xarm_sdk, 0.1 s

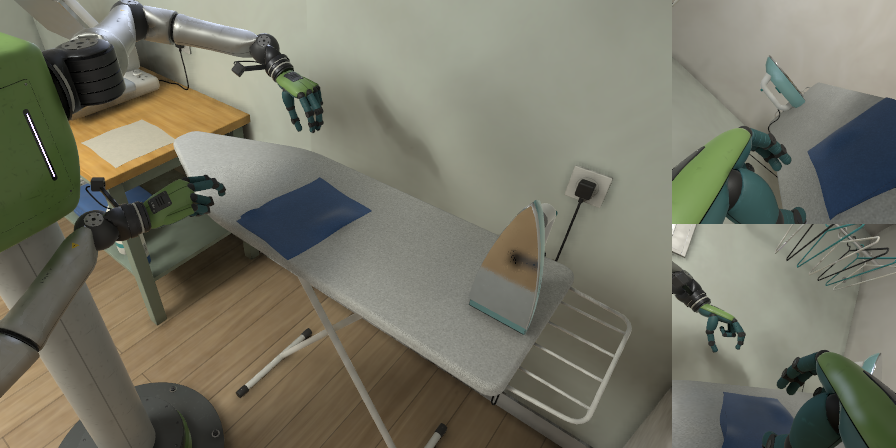R 251 275 995, 9 80 -60, 51 48 71, 50, tips 14 14 124, 23 79 125, 6 80 125, -10 40 66, -21 39 59. L 264 604 1025, 36 -8 -93, -91 21 -37, 50, tips 15 -14 125, 24 -79 126, 7 -79 125, -10 -40 66, -21 -39 59. Camera 916 -253 1590, -43 65 -63, 83 55 0
right.set_servo_cartesian([250.6, 274.8, 995.3, 130.1, -21.4, 156.6])
right.set_gripper_position(443)
right.move_thumb(14.5, 14.1, 124.2)
right.move_index(23.3, 78.8, 125.3)
right.move_middle(6.3, 79.6, 125.2)
right.move_ring(-9.9, 40.1, 65.9)
right.move_little(-21.1, 38.8, 59.5)
left.set_servo_cartesian([264.3, 603.9, 1025.1, -158.5, 0.1, -103.3])
left.set_gripper_position(443)
left.move_thumb(14.9, -14.3, 124.6)
left.move_index(23.6, -79.1, 125.6)
left.move_middle(6.5, -79.5, 125.3)
left.move_ring(-9.6, -40.4, 66.3)
left.move_little(-21.5, -39.2, 59.2)

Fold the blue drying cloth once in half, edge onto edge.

right.set_servo_cartesian([252.7, 289.2, 1011.3, 139.6, -19.3, 153.8])
right.set_gripper_position(445)
right.move_thumb(14.6, 13.9, 124.2)
right.move_index(23.3, 79.0, 125.3)
right.move_ring(-9.9, 40.1, 66.5)
right.move_little(-20.9, 39.3, 58.7)
left.set_servo_cartesian([264.2, 603.9, 1025.0, -158.4, 0.0, -103.3])
left.set_gripper_position(442)
left.move_thumb(15.5, -14.4, 124.5)
left.move_index(23.5, -79.4, 125.6)
left.move_ring(-9.6, -40.2, 65.6)
left.move_little(-20.9, -39.5, 58.4)
